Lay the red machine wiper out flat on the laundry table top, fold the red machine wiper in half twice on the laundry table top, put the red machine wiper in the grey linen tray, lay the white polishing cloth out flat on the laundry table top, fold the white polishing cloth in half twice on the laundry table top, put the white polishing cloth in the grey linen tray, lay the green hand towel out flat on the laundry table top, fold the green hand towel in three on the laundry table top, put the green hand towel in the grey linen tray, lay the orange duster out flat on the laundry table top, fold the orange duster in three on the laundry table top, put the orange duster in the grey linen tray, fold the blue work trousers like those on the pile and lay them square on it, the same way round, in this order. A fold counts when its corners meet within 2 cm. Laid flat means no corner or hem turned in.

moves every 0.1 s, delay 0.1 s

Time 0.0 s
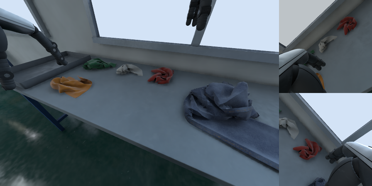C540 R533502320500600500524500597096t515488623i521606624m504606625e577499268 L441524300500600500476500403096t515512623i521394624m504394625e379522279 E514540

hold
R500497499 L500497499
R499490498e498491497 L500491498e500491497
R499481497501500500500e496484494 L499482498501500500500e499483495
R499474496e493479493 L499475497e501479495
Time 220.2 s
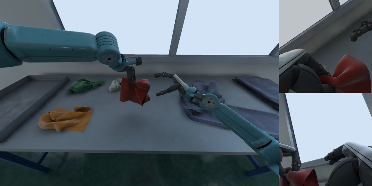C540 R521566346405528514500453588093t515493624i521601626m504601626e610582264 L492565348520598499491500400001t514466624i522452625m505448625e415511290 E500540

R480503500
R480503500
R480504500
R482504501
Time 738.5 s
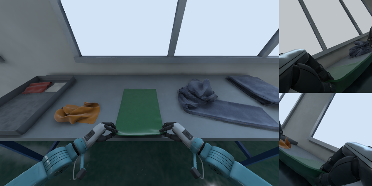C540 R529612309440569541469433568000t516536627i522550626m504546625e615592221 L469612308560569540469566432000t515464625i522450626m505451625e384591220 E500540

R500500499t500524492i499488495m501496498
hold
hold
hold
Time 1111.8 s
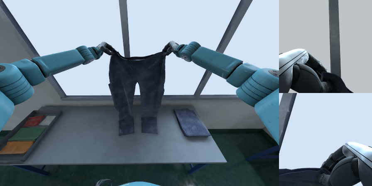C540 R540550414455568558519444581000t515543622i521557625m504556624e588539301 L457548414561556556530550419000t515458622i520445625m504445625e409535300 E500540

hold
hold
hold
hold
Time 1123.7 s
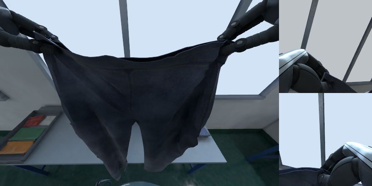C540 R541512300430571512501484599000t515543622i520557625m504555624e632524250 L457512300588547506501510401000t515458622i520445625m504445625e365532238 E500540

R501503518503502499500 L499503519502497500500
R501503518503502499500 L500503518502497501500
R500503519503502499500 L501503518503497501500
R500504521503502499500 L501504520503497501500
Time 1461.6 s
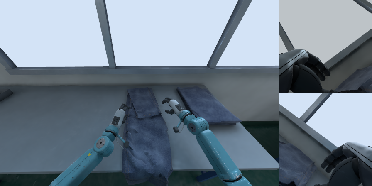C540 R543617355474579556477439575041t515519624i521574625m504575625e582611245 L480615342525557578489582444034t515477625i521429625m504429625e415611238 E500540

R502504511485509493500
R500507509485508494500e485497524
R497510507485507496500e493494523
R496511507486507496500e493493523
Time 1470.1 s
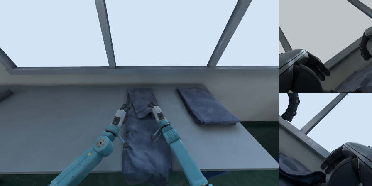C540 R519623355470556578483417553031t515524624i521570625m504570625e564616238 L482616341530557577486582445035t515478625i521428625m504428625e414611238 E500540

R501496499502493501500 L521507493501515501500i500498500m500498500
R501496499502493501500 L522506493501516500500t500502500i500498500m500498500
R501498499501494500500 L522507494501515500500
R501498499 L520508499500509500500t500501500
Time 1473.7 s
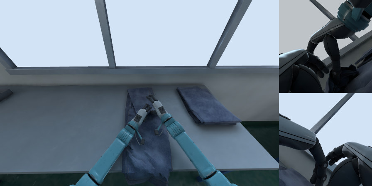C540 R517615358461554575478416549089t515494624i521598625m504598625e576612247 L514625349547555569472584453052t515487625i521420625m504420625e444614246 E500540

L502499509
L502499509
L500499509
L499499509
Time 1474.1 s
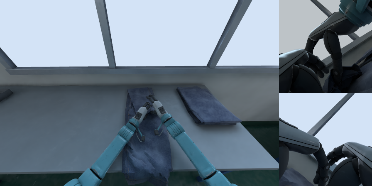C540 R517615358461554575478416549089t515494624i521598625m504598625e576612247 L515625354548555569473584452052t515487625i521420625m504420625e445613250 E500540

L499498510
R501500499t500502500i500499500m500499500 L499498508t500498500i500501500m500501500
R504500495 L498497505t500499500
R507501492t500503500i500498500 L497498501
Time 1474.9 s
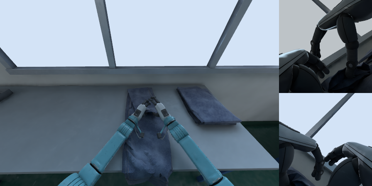C540 R521615353461554575478416549083t515498624i521596625m504597625e579612243 L513623357547555569473584452048t515484625i521422625m504421625e444612253 E500540

R512502488t500504500i500495500m500494500 L496499499t500496500i500503500
R515502486t500506500i500494500 L495499498t500498500m500503500
R517503485t500506500i500494500m500495500 L494499497t500496500i500503500m500502500
R518503485t500506500i500492500m500492500 L494500497t500492498i500506499m500504499
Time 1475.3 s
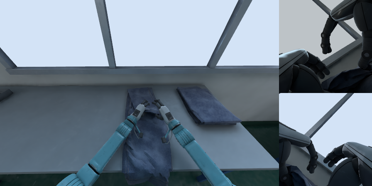C540 R526616347461554575478416549072t515504624i521590625m504591625e583612237 L512622356548555569473584453042t516482625i521425625m504424625e442612253 E500540

R518503485t500506500m500490500 L495501498t499499500i500501500m500501500
R516502487t500505500i500495500m500495500 L496500498t500495500i500503500m500502500
R509501492t500505500i500496500m500496500 Lt499502501i500498501
Rm500499500 Lt499502500i500499500
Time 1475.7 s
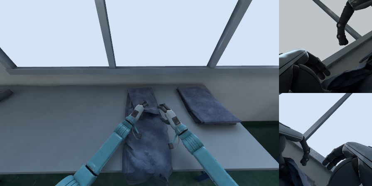C540 R533617341461554575478416549057t515510624i521582625m504583625e589611230 L510622355548555569473584453034t516477624i521429625m504426625e440612252 E500540

R500500500t500510500i500493500m500496500 Lt499504500
Rt500502500i500498500m500499500
Rt500499500i500501500
L499500500t499500500
L499501500500499500500t500495500i500504500m500504500
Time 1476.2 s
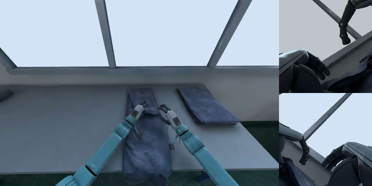C540 R533617341461554575478416549049t515515624i521578625m504580625e589610230 L510623355548555569473584453038t515481625i521427625m504427625e440612252 E500540

L499503499t500494500i500505500m500505500
L499505498500499500500t500494500i500505500
L499506497500499500500t499495500i500505500m500505500
L499505498500499500500t499491500i500505500m500509500
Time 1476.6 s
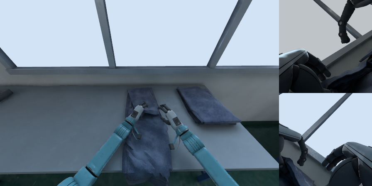C540 R533617341461554575478416549051t515514624i521580625m504580625e589610230 L509624355547555569473584452029t516475625i521432625m504431625e441613250 E500540

L499504498500499500500t499495500i500505500m500504500
L499504498500499500500t500495500i500505500m500505500
L499504498500498500500t500495500i500505500m500505500
L500503498t500495500i500505500
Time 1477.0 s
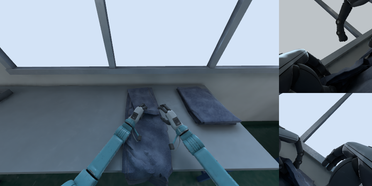C540 R533617341461554575478416549051t515514624i521580625m504580625e589610230 L509626354546555570474584452016t515468625i521438625m504438625e442613249 E500540

L500502499t500495500i500505500m500505500
L498500498501499500500t499494500i500506500m500505500
L495500495501497500500t499494500i500506500m500505500
L493500492500495500500t499494500i500507500m500505500
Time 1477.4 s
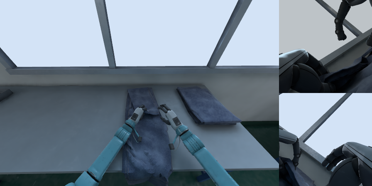C540 R533617341461554575478416549051t515514624i521580625m504580625e589610229 L508626353544554572475584452003t515462625i521444626m504445626e444614245 E500540

L492500492500494501500t500492499i500508498m500506499
L494502494500495501500t500495499i500508498m500507499
L497504496t500493498m500503499
L499506498t501481493i498512495m501505496
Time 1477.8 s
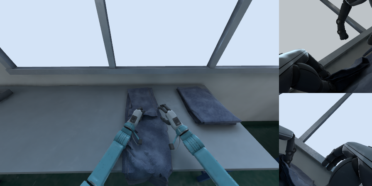C540 R533617341461554575478416549051t515514624i521580625m504580625e589610230 L505627350539555574478584450000t515463626i522448626m504448627e447615240 E500540

L500507499t503469488i497519492m501509495
L500505499t504464484i496523489m501511494
hold
hold
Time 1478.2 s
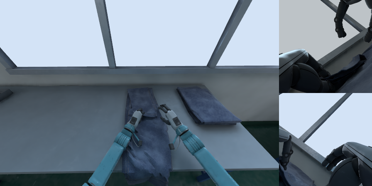C540 R533617341461554575478416549051t515514624i521580625m504580625e589610230 L505629350538555575478584450000t514461626i522448626m504449626e448615239 E500540

L500501500
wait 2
L500498501t504466485i496522490
L501496502t503474490i497516493m500508496
L501495503t501492496i498501499m500499498
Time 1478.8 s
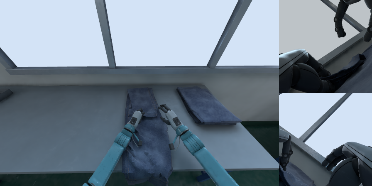C540 R533617341461554575478416549051t515514624i521580625m504580625e589610230 L505629350538555574478584450000t515461626i522448626m505449626e448615239 E500540

L501494503t502497498i501500499m500499499
L501494503t503502498i503492500m500494499
L501495502t502499499i502498499m500498500
L500497496t502505499i501493498m500493500
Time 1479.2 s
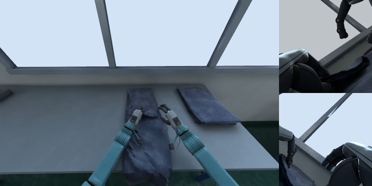C540 R533617341461554575478416549051t515514624i521580625m504580625e589610230 L506627351538555574478584450002t514462625i521445626m504446625e448615240 E500540

L498498490t500504500i500498499m500497500
L497499486t500508500i500493500m500492500
L497499485t499504500i500497501m500496500
L496500485t500508500i500492500m500492500
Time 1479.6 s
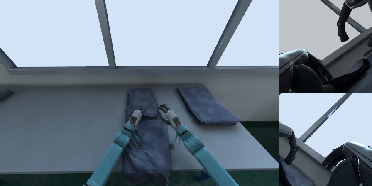C540 R533617341461554575478416549051t515514624i521580625m504580625e589610230 L505626348538555574478584450013t516467624i521439625m504439625e447615237 E500540

L496499487t500508500i500492500m500492500
L498500492
hold
L500500500
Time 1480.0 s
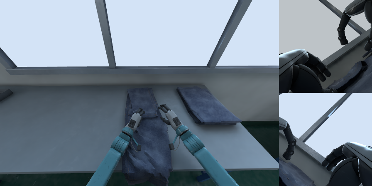C540 R533617341461554575478416549051t515514624i521580625m504580625e590610230 L504626342538555574478584450031t515476624i522430625m504430625e445616232 E500540

hold
hold
R499499504495498497500t500501500 L497495502495501502500
R497498509489497494500t500506500i500496500m500498500 L494490503490501505500i500499500
R497497511486497493500t500502500i500498500 L493488503488502506500t500496500i499501500m500501500
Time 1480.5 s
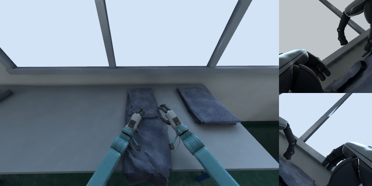C540 R533617342461558572475419552051t515514624i521580625m504580625e594608235 L503624343537559572476581446033t515477624i522429625m504429625e442616234 E500540

R496497509485498493500t500504500i500495500m500493500 L494488502488502506500t500499500
R496497509485498493500t500504500i500495500m500495500 L494487502488502506500t500498500
R496498510486497492500i500495500m500495500 L494488503488502506500t500501500
R496501511487497492500t500504500i500495500m500495500 L496494507487502507500
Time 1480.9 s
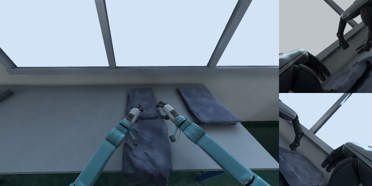C540 R531616346466575556465434567040t515519624i521574625m504574625e604599249 L500620343533573559468568434030t515475624i521430625m504430625e434615243 E500540

R495504512487498492500t500503500 L499500512487502508500e489489536
R494505512487498492500t500505499i500496499m500499499 L500502514487502509500e488485541
R494504513487498491500t500501500i500499500m500499500 L499503514486502509500e488481542
R493504513487498491500t500503500i500498500m500499500 L500503514486502509500e491479541
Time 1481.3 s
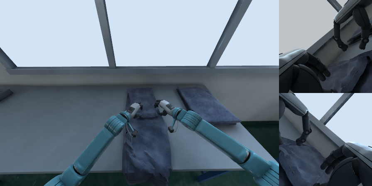C540 R530618350474587542457450576032t515523624i521570625m504570625e605592260 L499620347526585545460552425031t515476624i521430625m504430625e430611254 E500540

R492504513487498492500t500508498i500495499m500496499 L501503514487502508500e497479538
R492505513487498492500t500501500i500499500m499500500 L501503514487502508500e500477536
R492505513488499492500t500497501i500503501m500501501 L501503513486502508500e502475535
R492506512488499492500i500504501m500502501 L500503513486502509500e507475532
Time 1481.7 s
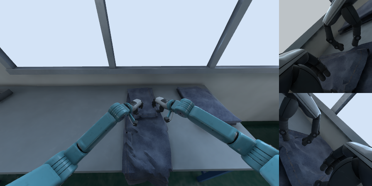C540 R527621355486597522450474582025t515527623i521567625m504569625e598585276 L499622352515596525452529417031t515476624i521430625m504430625e429599274 E500540

R493506512487498492500 L500504514487502509500
R494505513487498492500 L501503514487503508500
R494505512489498492500 L501503513487502507500
R496503507493499495500 L501502508492501505500
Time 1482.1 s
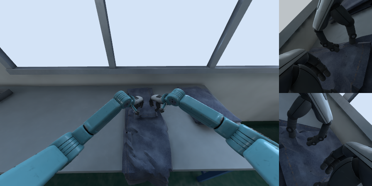C540 R525623359496600506446493584031t515524625i521570625m504570625e590581284 L498624357504600507447508416031t515476624i521430625m504430625e433592283 E500540

R498501502
hold
hold
L500500500500500500500
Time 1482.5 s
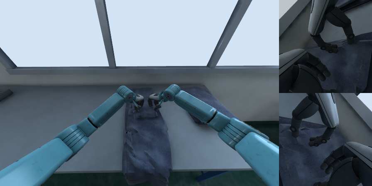C540 R524624361500600499445501584031t515524625i521570625m504570625e586578288 L499624359500600500446500416031t515476624i521430625m504430625e437588286 E500540

R500504500 L500504500
R500510500 L500510500
R500515499 L501515500
R500516499 L501516501
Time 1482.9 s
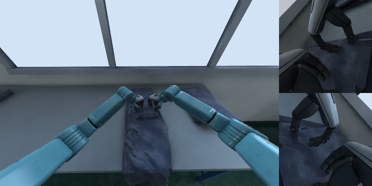C540 R524627360500600499445501584031t515524625i521570625m504570625e586580287 L499627359500600500446500416031t515476624i521430625m504430625e437589286 E500540

R500515499 L501514500
R500513500 L500511500
R501510500 L500509500
Rt499500500 Li501499501
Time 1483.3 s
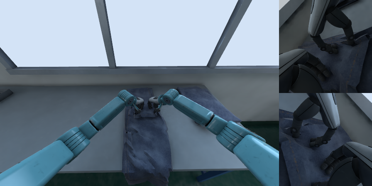C540 R524631361500600500445500584030t516524625i521569625m504569625e585582287 L499631359500600501446500416030t515476624i521431625m504431625e438590285 E500540

R502508500 L500507501t500500501m500499501
R503508502499501499500 L502507503499501500500
R507508504499502499500t499499500 L505507506499502500500m500498501
R511508507499503499500i500502500m500502501 L508508510499502500500t501499500
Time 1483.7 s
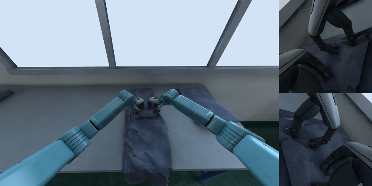C540 R524631361500600500446500584030t516524624i521569625m504569625e585581287 L500631360500600501445501416031t514478625i521432625m504432625e440589286 E500540

R515509511499503499500 L510508513499503501500t501498500i500496501
R516509512499504500500 L512507515500504501500t501497500m500496502
R516508512499504500500 L513507515500504500500t501496500
R516508511500504499500i500503501 L512507514500504500500t501496499i500495500e516482510
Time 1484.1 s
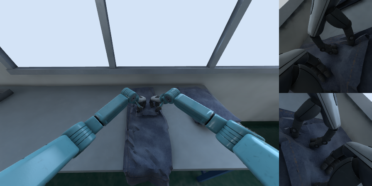C540 R528631365499600500449500586031t516523624i521569625m504569625e585581288 L504631365499600500442500419032t515479625i521432625m504432625e445585289 E500540

R513508509500503499500m499503502 L510508512t501496499m500496501e512482510
R510508507499503499500 L506508509500502500500t501496499m499495501e509487507
R507509504 L503507506t500496499i501496501e506494503
Rt499499500 Lt500496499i501496501
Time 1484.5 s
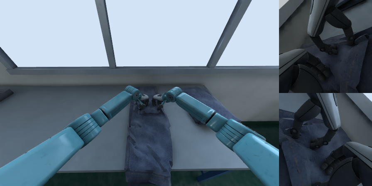C540 R532631369500600500453500588031t515524624i521570625m504570625e585580288 L508631369500600501438500421032t516477624i521430625m504431625e451577294 E500540

hold
Rm500503501
Rt499499500
Ri501502501 Li500496501m500496502
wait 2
Lt499497500
Lm500496501
Rt499499501
hold
Ri500503501 Lt500498500i500497500
R504503499t499498500i499503500 L499501501
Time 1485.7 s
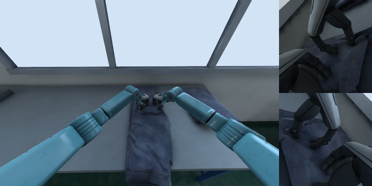C540 R532631369500600500453499588031t515524625i522570626m504570625e585580288 L508631370500600501438501421031t515476624i521430626m504430625e451577294 E500540

R505494498m500503500 L498493500e490497504
R505487498m500502500 L497486499t499499500i500498501m500497501e486495505
R504481497 L496480497
R504478494504500502500i500498500m500498500 L494479493503498497500t500501500i500502500m500502499
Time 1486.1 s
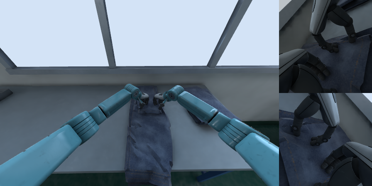C540 R534627367500600499453501588035t514523624i521572626m504573626e588578287 L507627368500600500438500421033t515474624i521427626m504427626e445576294 E500540

R505479490509500505500t501501500 L490480489507495494500t500502500i500503499m500503499
R506480486511499506500 L487482485510493492500m500503499
R506479486512499507500e529502479 L488480484511492492500
R504485490509500505500 L491486489508494494500
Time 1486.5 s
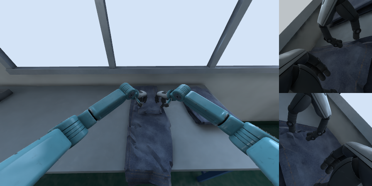C540 R535619364495599510453489588032t515523624i521571626m504571626e596579282 L504619365506599510443512418031t515476624i521430625m504429625e435581291 E500540

L496494495
R500500500
L500501501500500500500
hold
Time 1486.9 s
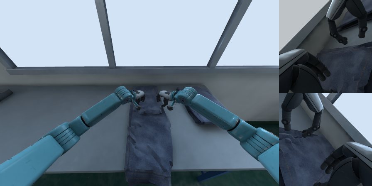C540 R536615362491598518454480587032t515524624i521570626m504571626e601579278 L502615362511598517449520417031t515476624i521430625m504430625e429585287 E500540

hold
hold
hold
L501501500
hold
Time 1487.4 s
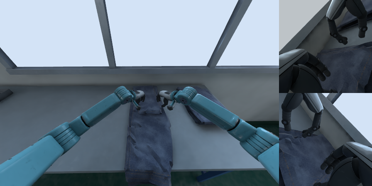C540 R536615362491598518454480587032t515524624i521570626m504571626e601579279 L502615362511598518449521417031t515476624i521430625m504430625e429585288 E500540

L500501500
hold
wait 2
B498500500
B491499500
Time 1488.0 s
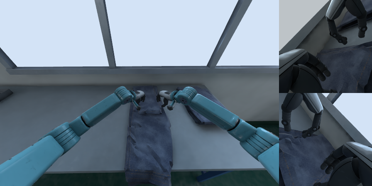C540 R536615362491598518454480587032t515524624i521570626m504571626e600579278 L502616362511598517449521417031t515476624i521430625m504430625e429585287 E500540

B479497500
B465496500
B454495499
L500499498 B446494499
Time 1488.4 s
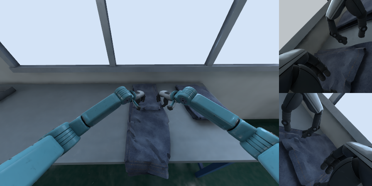C540 R536615361491598517454480587032t515524624i521570626m504571626e600579281 L502616362511598517449520417031t515476624i521430625m504430625e429585290 E500540

B441493500
B439492500
B441493499
B446494499
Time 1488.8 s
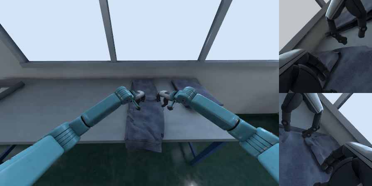C540 R536615362491598518454480587032t515524624i521570626m504571626e600579279 L502616362511598518449521417031t515476624i521430625m504430625e429585288 E500540

B453495500
B463495500
B475497500
B488499500
